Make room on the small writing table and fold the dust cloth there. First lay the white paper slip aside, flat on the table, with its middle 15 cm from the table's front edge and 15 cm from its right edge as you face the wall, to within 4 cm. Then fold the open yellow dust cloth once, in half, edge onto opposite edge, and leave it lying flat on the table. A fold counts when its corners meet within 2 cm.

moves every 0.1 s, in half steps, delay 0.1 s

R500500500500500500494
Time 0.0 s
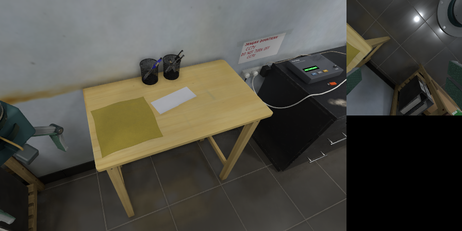C550 R420618298500600500460500408164e424448174

R509500511
R521502532502500499481
R538506559503500498500
R553508580505500497467
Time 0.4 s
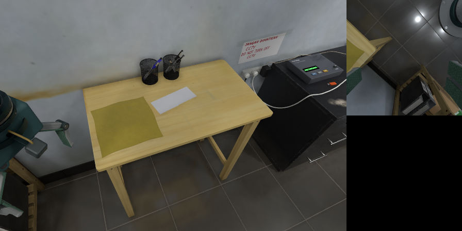C550 R425618306501600501460501408164e425450179

R564510595506500499500
R567510600508502498460
R570512600509502495460
R567514600509500495460
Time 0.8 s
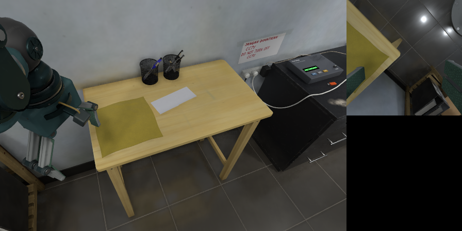C550 R439621327502600504460505409134e430457195

R568516601509500495470
R569516603511500496466
R570518600511500496500
R569520599511502496472
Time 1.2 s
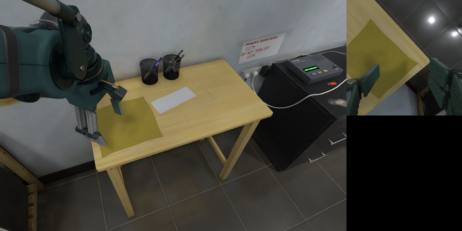C550 R455624350503600508460509409090e436467210

R569520603510502494500
R568520601510500494485
R566522602511500496500
R570524600511500496486
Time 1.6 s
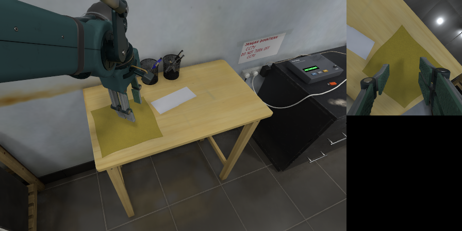C550 R470629373506599513459514410063e443480225

R567526600511500496500
R566526598511500496492
R563532593511500496500
R556540585
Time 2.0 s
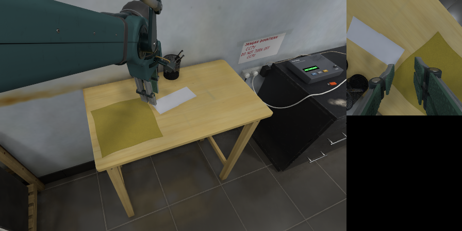C550 R485635394507598517460518410043e450497239

R552544579509502495500
R547548570
R537544557
R529540544506500499497
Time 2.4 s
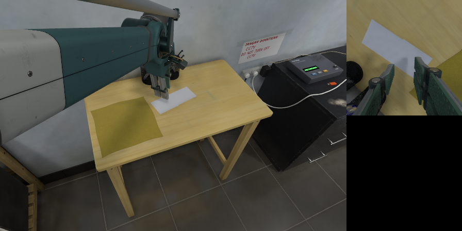C550 R496647411509598518459520411043e455515250

R515524526
R506510510
hold
hold
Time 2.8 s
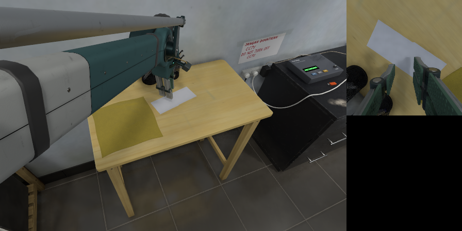C550 R497649413509598520459522411040e456519252

hold
hold
R497518499
R497538499498500501500
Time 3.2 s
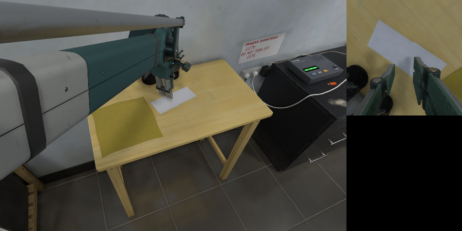C550 R497650413509597521459523411040e456519252

R497546499
R497540499498500501500
R498532501
R500524500
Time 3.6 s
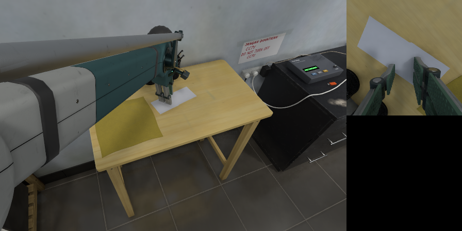C550 R497659413509598520459521411040e456524254

R500512500
hold
R501512502500500500500
hold
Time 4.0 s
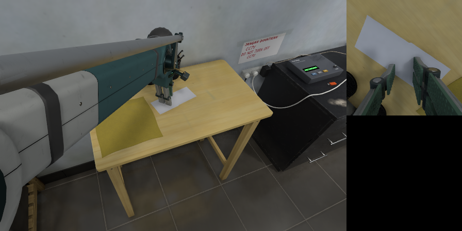C550 R496659413508598518459520411039e457525255

R504510502
R523508503
R546506503
R570504504
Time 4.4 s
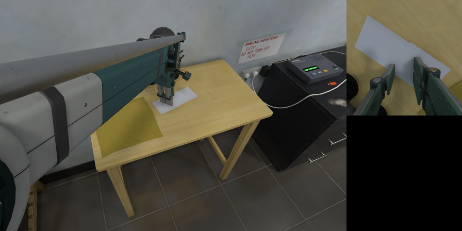C550 R501659413508598518459520411040e459527255

R586504504
R595504503
R596504505
R598504504
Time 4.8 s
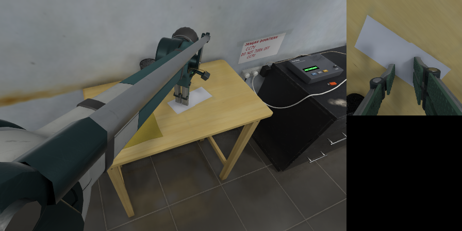C550 R521659414508598518459520411040e468534256

R597504502
R597504502
R598504504
R594504504
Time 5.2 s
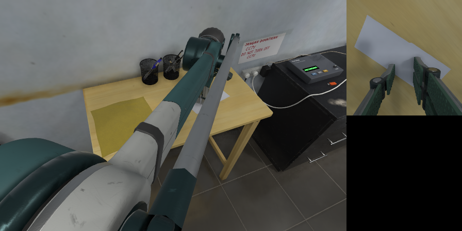C550 R542659415508598518459519411040e478546256

R591504504
R574504502
R553504503
R527504502
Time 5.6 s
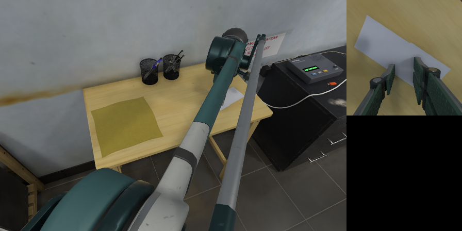C550 R557659415507598518459519411040e486560257

R512504500
hold
hold
R501480502
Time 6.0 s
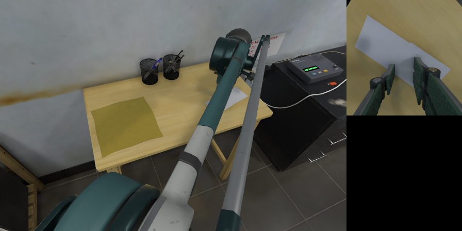C550 R559659415508598519459520411040e486559256

R496456498
R474446483500504500500
R453454472498508501500
R434466460496512500500
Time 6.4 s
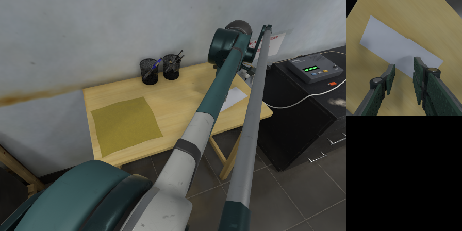C550 R553649412509598519456520412040e483543253

R419484451494514501500
R404494446495516503500
R398498440493518504500
R392498437490518506500
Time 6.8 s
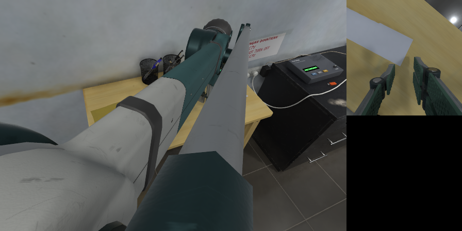C550 R533647400510598517446519418040e472518247

R391500435490518506500
R391500435490518506503
R391500435488518507500
R392500437488520507500
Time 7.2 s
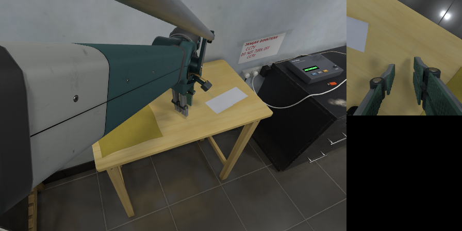C550 R509647385509599512434515426040e461502240

R389498436490520506500
R391498435491518508500
R391500435491518508500
R392502437491518508500
